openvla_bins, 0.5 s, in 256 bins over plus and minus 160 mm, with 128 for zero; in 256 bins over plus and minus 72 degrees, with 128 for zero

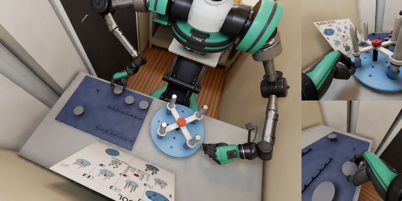R -189 -59 887, -14 83 55, -97 -23 9, 26, tips 14 25 124, 24 67 125, 5 66 124, -10 40 62, -21 40 56. L 259 215 708, -45 5 89, 86 -23 45, 0, tips 16 -45 123, 23 -51 125, 6 -48 124, -10 -43 56, -22 -42 51. Base. Camera 804, 2 -45 -89

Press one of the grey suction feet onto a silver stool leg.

137 122 73 132 124 122 30 128 128 128 128 128 128 128 128 128 128 129 125 128 128 126 128 128 128 128 128 128 0 128 128 128 128 128 128 128 128 128 128 128 128 128 128 128 128 128 128
